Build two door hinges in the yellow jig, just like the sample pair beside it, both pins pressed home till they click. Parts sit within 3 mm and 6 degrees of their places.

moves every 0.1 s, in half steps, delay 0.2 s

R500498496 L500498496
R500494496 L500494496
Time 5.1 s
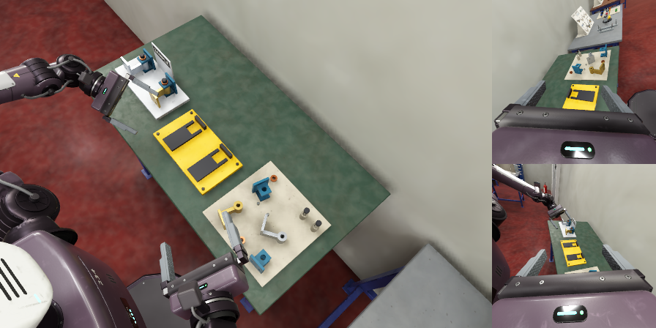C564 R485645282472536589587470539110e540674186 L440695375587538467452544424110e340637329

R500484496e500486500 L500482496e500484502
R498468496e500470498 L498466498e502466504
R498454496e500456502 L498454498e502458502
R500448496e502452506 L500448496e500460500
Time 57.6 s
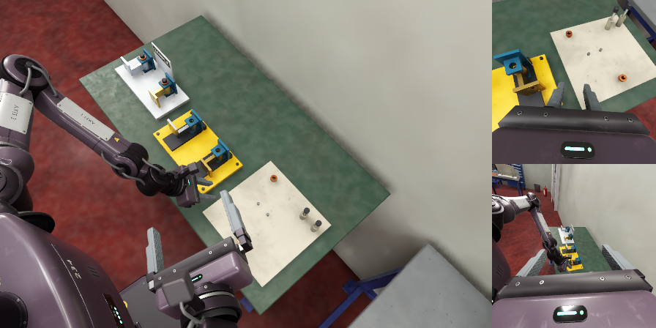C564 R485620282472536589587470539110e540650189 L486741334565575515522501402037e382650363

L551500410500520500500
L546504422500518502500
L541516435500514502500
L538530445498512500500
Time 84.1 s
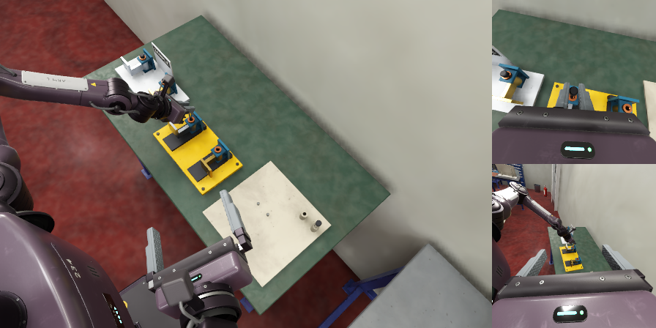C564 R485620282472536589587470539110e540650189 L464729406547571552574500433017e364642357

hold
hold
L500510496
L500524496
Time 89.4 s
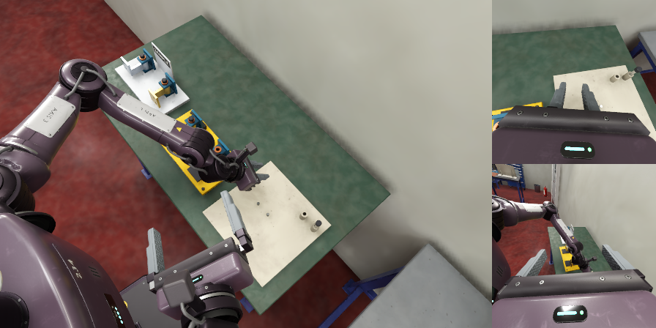C564 R485620282472536589587470539110e540650189 L526731348564571529542500409031e417652363

L574490428500514500500
L565492435500514500500
L558494443500512500500
L552498448500510500500
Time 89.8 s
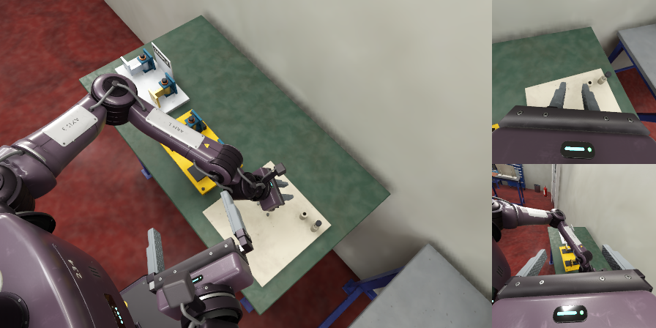C564 R485620282472536589587470539110e540650189 L541729334566571523533500405031e434655356

L552504450500510498500
L553514456500510498500
L547524460500510500500
L534530475
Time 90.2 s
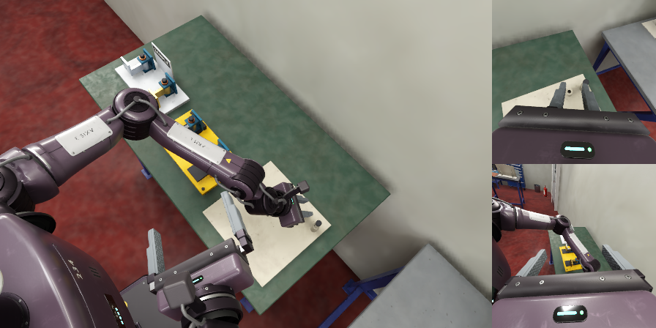C564 R485620282472536589587470539110e540650189 L555729321568572517524500403031e446657347

L519532488
L506520498
hold
hold
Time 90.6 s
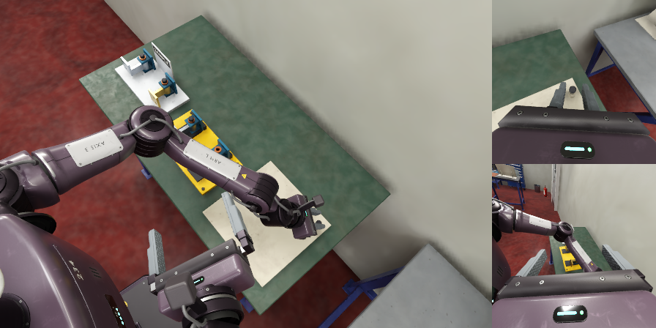C564 R486620281472536589587470539110e540650189 L565736314568572513519500402031e453660339

hold
hold
hold
L496500502
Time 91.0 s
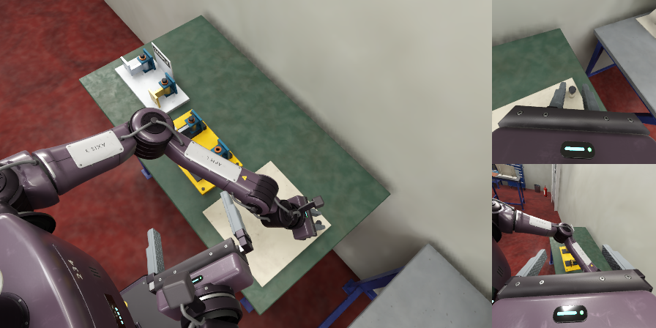C564 R485620282472536589587470539110e540650189 L565737314569572513519500402031e453660339

L494500504
hold
hold
hold
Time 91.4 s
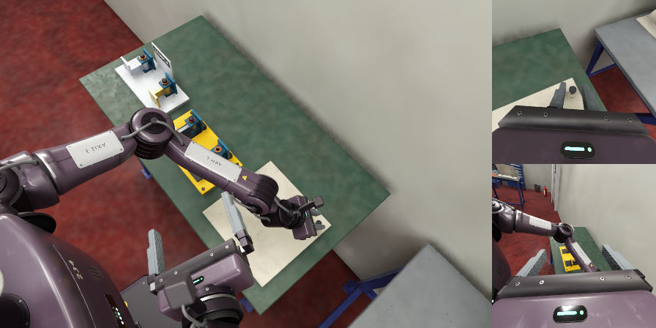C564 R486620281472536589587470539110e540650189 L565737314569572513519500402031e453660339

hold
L504512500500502500500
L510528501
L508534503
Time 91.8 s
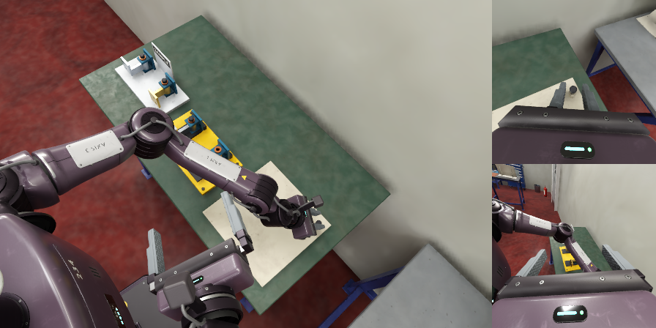C564 R485620282472536589587470539110e540650189 L566737314569571513519500402031e453660339

L506528502
L502514502
hold
hold
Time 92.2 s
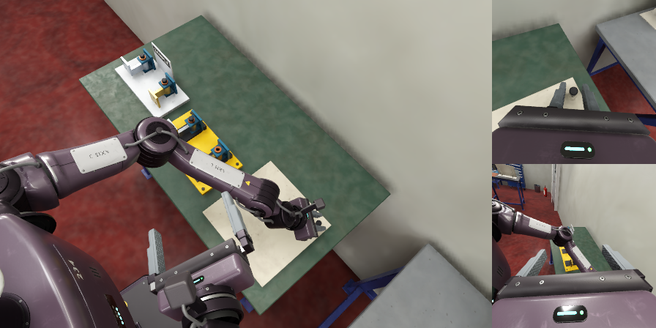C564 R486620282472536589587470539110e540650189 L568744315568572513518500402031e455663335

L494498500500500500469
hold
hold
hold
hold
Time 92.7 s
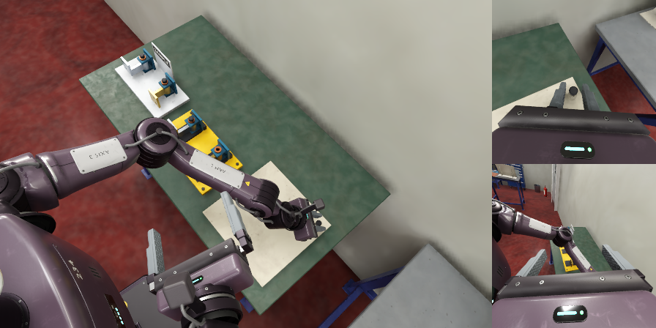C564 R485620282472536589587470539110e540650189 L568744315569572513518500402031e455664335

hold
hold
hold
L496474500
L496452500
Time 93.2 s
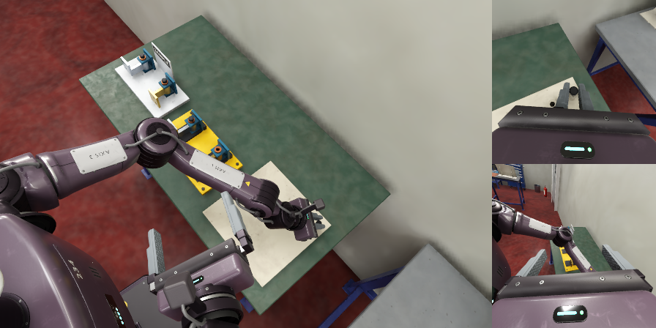C564 R486620282472536589587470539110e540650189 L568744315569572513518500402017e455664335

L498446500
L494452502e501474512
L479466516500496498500
L462480529500492500500
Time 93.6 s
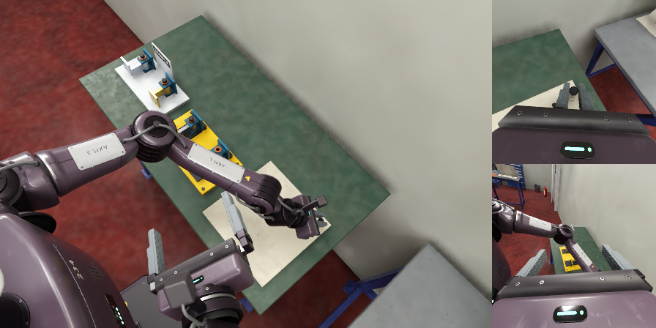C564 R486620282472536589587470539110e540650189 L568737315569572513518500402017e455660337

L440484547500488500500
L423482560500484500500
L413480567498482500500
L413480567500482500500
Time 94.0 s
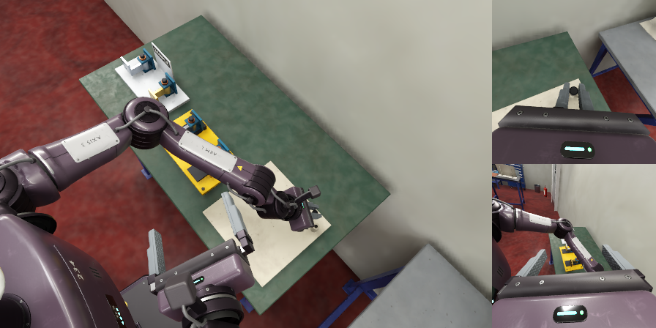C564 R486620281472536589587470539110e540650189 L560731321568572517523500403017e449657345

L413480567500482500500
L413480567500482500500
L413480567500482500500
L413480567500482500500e426482528
